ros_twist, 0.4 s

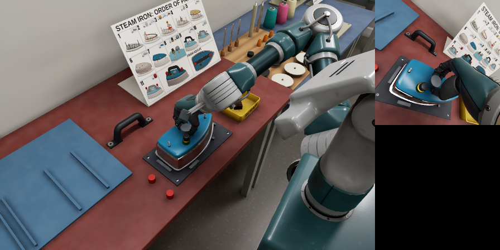R 431 -168 92, 0 0 -100, 97 -24 0, 22, tips 16 28 124, 26 66 126, 5 64 125, -10 43 56, -22 42 50. Base. Camera 113 308 707, 38 -57 -72, -83 -56 0

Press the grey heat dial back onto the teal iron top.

twist: {linear: {x: -0.001, y: 0.002, z: 0.004}, angular: {x: 0.00, y: 0.00, z: 0.00}}
gripper: {position: 0.007}
thumb: {thumb_x: 0.000, thumb_y: 0.000, thumb_z: 0.000}
index: {index_x: 0.002, index_y: 0.003, index_z: 0.000}
middle: {middle_x: 0.000, middle_y: 0.000, middle_z: 0.000}
ring: {ring_x: 0.000, ring_y: 0.000, ring_z: 0.000}
little: {little_x: 0.000, little_y: 0.000, little_z: 0.000}
cmd_vel: {linear: {x: 0.000, y: 0.000}, angular: {z: 0.000}}
